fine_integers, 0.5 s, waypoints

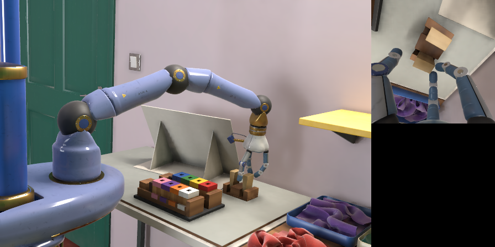R 640 -240 98, 2 6 -100, 100 -2 2, 52, tips 0 -75 147, 12 7 147, -12 7 147. Base. Camera -643 -1041 574, 73 65 -20, 67 -74 6
63953,-24035,9819,-22214,-21873,-869,5245,0,-7544,14651,1154,720,14669,-1161,715,14691,0,0,0

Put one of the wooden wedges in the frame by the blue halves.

63890,-23982,9576,-22226,-21871,-735,5229,0,-7444,14651,1148,708,14672,-1152,747,14686,-1,-44,-1
